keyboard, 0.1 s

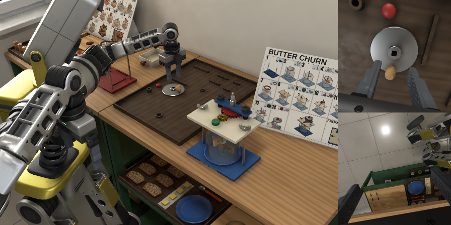R -260 638 747, 0 100 0, -71 0 70, 110. L -43 885 1514, 0 100 0, 77 0 64, 42. Base. Camera 970, -4 58 81, 100 7 0

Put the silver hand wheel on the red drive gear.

L> a1 f9
